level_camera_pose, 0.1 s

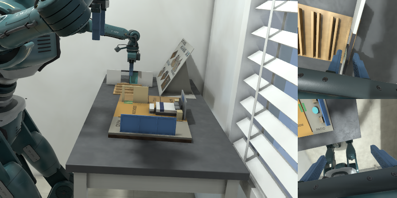R -139 108 932, 0 100 0, 3 0 -100, 110. L -72 408 1727, 0 100 0, -3 0 100, 28. Base. Camera 487, 2 31 95, 100 -7 0
R465527483500600500503500400110 L482602682500600500497500600028 B500500500

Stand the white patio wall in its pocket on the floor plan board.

L482602682500600500497500600000
